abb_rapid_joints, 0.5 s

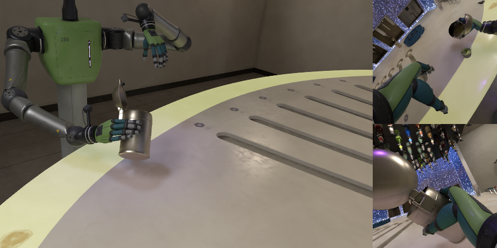R joints 59 17 -65 52 40 27 69, 778 -4 156, 40 91 -11, 71 -23 67, 94, tips 15 -8 124, 21 103 125, 4 100 126, -12 101 122, -28 105 101. L joints 89 57 -53 128 76 -105 63, 447 224 293, 0 0 -100, -100 -2 0, 96, tips 15 12 123, 21 -106 124, 4 -106 125, -13 -107 122, -28 -104 102. Camera 1693 -456 643, -74 53 -41, 55 83 8
T_ROB_R: MoveAbsJ [58.8,17.3,-65.1,51.8,40.4,27.4,69.4], vmax, fine, tool0;
T_ROB_R: g_MoveTo 94.4;
T_ROB_R: Set_thumb [14.6,-7.9,124.1];
T_ROB_R: Set_index [21.1,102.9,125.0];
T_ROB_R: Set_middle [3.9,100.2,125.7];
T_ROB_R: Set_ring [-12.3,101.0,122.2];
T_ROB_R: Set_little [-27.9,105.4,101.1];
T_ROB_L: MoveAbsJ [88.6,57.4,-53.3,127.5,75.5,-104.7,62.8], vmax, fine, tool0;
T_ROB_L: g_MoveTo 96.0;
T_ROB_L: Set_thumb [15.0,11.9,123.1];
T_ROB_L: Set_index [21.1,-105.6,124.2];
T_ROB_L: Set_middle [3.9,-106.2,125.3];
T_ROB_L: Set_ring [-12.6,-106.9,121.5];
T_ROB_L: Set_little [-28.2,-104.3,102.2];

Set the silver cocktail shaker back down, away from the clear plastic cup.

T_ROB_R: MoveAbsJ [57.4,11.7,-56.6,47.8,48.8,16.1,71.0], vmax, fine, tool0;
T_ROB_R: g_MoveTo 79.4;
T_ROB_R: Set_thumb [17.0,40.7,124.0];
T_ROB_R: Set_index [20.6,77.3,128.9];
T_ROB_R: Set_middle [4.6,83.9,124.9];
T_ROB_R: Set_ring [-11.8,95.3,123.1];
T_ROB_L: MoveAbsJ [88.6,57.4,-53.3,127.6,75.6,-104.7,62.8], vmax, fine, tool0;
